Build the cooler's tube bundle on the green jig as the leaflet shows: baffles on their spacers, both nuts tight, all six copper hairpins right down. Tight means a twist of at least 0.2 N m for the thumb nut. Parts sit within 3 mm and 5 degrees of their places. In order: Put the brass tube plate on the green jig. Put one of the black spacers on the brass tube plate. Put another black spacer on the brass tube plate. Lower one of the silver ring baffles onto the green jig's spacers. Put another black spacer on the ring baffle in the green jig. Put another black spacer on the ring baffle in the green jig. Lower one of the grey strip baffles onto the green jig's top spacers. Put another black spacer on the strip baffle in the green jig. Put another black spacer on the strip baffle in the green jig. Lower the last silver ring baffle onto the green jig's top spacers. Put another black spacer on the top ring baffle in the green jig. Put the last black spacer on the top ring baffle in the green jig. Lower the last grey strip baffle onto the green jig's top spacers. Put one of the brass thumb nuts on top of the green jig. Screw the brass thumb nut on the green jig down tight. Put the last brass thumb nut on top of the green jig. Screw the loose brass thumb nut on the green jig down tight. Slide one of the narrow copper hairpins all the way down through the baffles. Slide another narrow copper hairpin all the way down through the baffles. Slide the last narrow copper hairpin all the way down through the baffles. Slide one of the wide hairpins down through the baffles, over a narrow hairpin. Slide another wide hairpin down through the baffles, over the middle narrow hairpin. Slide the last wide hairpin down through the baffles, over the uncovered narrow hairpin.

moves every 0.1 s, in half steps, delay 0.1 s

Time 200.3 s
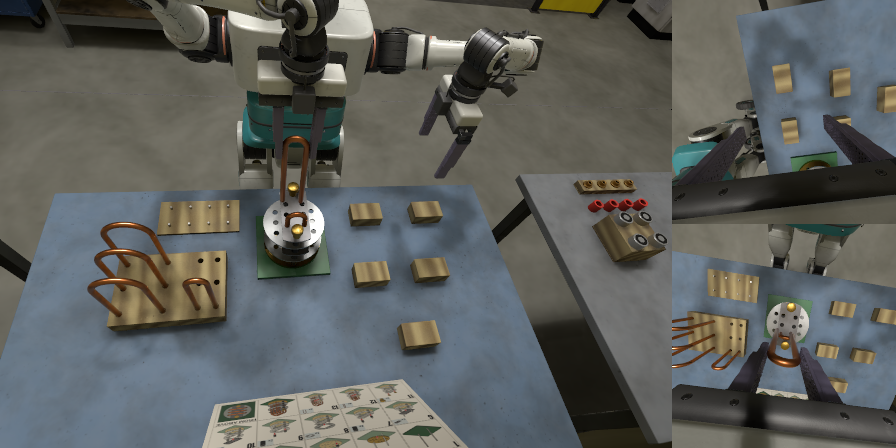C557 R499632369499600499599501514051e434577404 L579654403500600500514500401127e628613453

R506562504
R500536502
hold
hold
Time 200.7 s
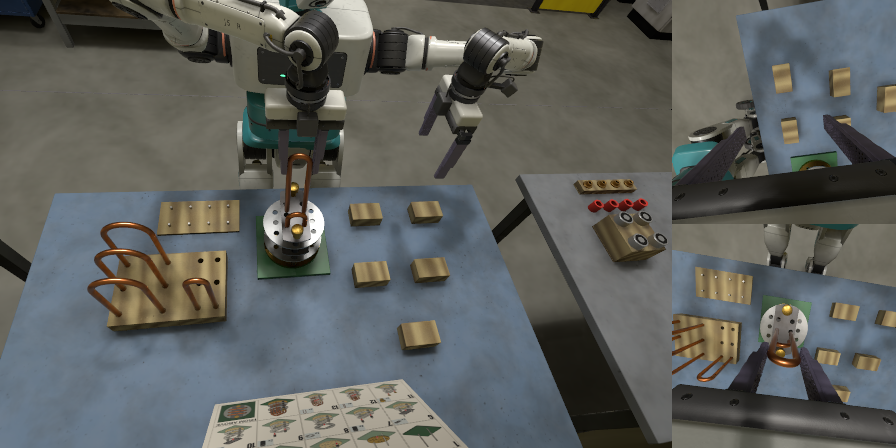C557 R500641370500600500599500514051e432579402 L579654403500600500514500401127e628613453

hold
R498498498500490500500
R498500498500480500500
R500510500500484500500
R500522502
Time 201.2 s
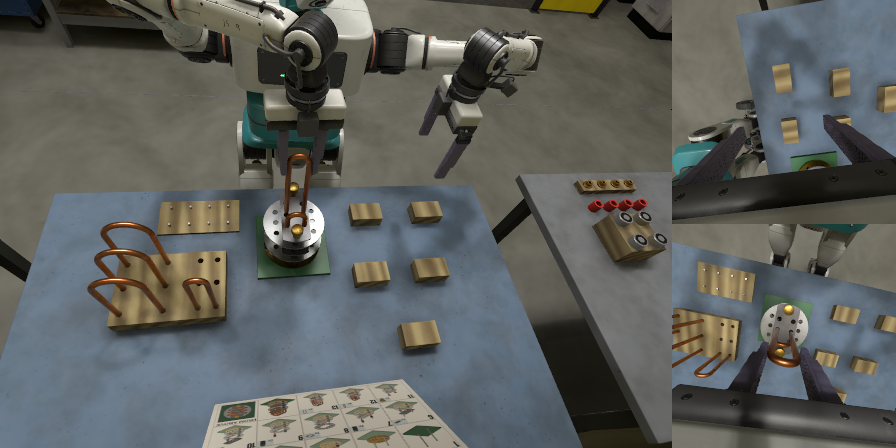C557 R500641370500600500597500523051e432580401 L579654403500600500514500401127e628613453

R500532500
R500540500
R500556500e495510490
R500570500e495514488
